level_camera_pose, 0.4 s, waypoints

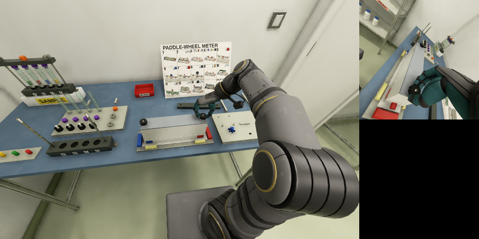R 98 390 388, 1 100 0, -98 1 20, 22, tips 14 22 104, 21 56 105, 6 56 105. Base. Head -7 47. Camera 528, 0 73 68, 100 0 0
R524597347501600500402501520022t500500500i500500500m500500500 B500500500 E500500

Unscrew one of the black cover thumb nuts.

R524598347500600500405500469008t500505499i499498500m500498500 B500501501 E503500
